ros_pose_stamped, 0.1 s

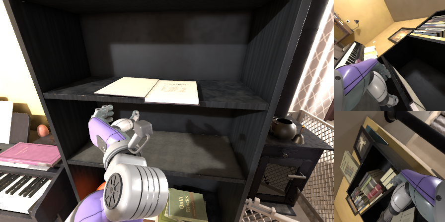R 395 -207 1508, 14 99 0, 92 -13 37, 96, tips 15 -12 123, 21 106 124, 4 106 125, -13 107 122. L 495 178 1223, 100 -1 0, -1 -100 -9, 54, tips 15 -12 124, 21 -81 125, 4 -81 125, -12 -82 122. Camera 160 13 1390, 90 13 -42, 14 -99 0
right_pose: {position: {x: 0.3950, y: -0.2069, z: 1.5084}, orientation: {x: -0.438, y: -0.555, z: -0.611, w: 0.356}}
right_gripper: {position: 0.0960}
right_thumb: {thumb_x: 0.0149, thumb_y: -0.0120, thumb_z: 0.1231}
right_index: {index_x: 0.0211, index_y: 0.1056, index_z: 0.1242}
right_middle: {middle_x: 0.0039, middle_y: 0.1063, middle_z: 0.1253}
right_ring: {ring_x: -0.0126, ring_y: 0.1067, ring_z: 0.1216}
left_pose: {position: {x: 0.4949, y: 0.1783, z: 1.2234}, orientation: {x: -0.706, y: 0.033, z: -0.707, w: 0.029}}
left_gripper: {position: 0.0538}
left_thumb: {thumb_x: 0.0151, thumb_y: -0.0124, thumb_z: 0.1244}
left_index: {index_x: 0.0210, index_y: -0.0813, index_z: 0.1255}
left_middle: {middle_x: 0.0040, middle_y: -0.0812, middle_z: 0.1251}
left_ring: {ring_x: -0.0125, ring_y: -0.0822, ring_z: 0.1216}

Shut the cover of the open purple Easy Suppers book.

right_pose: {position: {x: 0.3951, y: -0.2068, z: 1.5084}, orientation: {x: -0.438, y: -0.555, z: -0.611, w: 0.356}}
left_pose: {position: {x: 0.4959, y: 0.1783, z: 1.2234}, orientation: {x: -0.706, y: 0.036, z: -0.707, w: 0.026}}
left_gripper: {position: 0.0537}
left_thumb: {thumb_x: 0.0152, thumb_y: -0.0121, thumb_z: 0.1244}
left_index: {index_x: 0.0210, index_y: -0.0817, index_z: 0.1257}
left_middle: {middle_x: 0.0040, middle_y: -0.0814, middle_z: 0.1244}
left_ring: {ring_x: -0.0125, ring_y: -0.0829, ring_z: 0.1216}
